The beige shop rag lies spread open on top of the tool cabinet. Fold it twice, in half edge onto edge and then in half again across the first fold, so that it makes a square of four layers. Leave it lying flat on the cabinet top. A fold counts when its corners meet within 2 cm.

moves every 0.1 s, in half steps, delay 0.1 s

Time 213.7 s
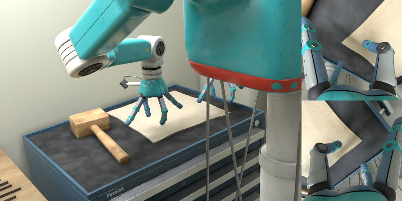C521 R550613542500600500556500417063t500463623i595500610m500539623r405500610e589502560 L495613504500600500444500583061t500538623i594500611m500464623r406500611e461544443

Rt500506499i501500499m500492499r499500499 Lt500498500i503500497m500499500r497500497
Rt500501500m500499500 L503496500m500499500
Ri502500498m500499500r498500498
R501496498m500501500
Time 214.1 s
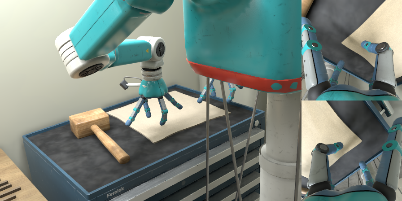C521 R550613542500600500557500418058t500465623i594500610m500536623r406500610e589502560 L495613505500600500444500583059t500536623i594500611m500464623r406500611e461544443

hold
R501494498t500499500 L500494497
R503494497
hold
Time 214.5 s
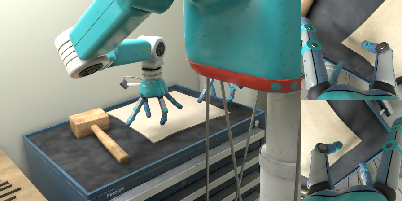C521 R550613542500600500557500418059t500464623i594500610m500536623r406500610e590501560 L495613504500600500444500583059t500536623i594500611m500464623r406500611e461544443

hold
hold
R500506500t500503499i502500498m500496499r498500498 L504506498t500498500i502500498m500503500r498500498
R498514499t500510498i500500499m500487497r500500499 L504514498t500490498i501500499m500513497r499500499
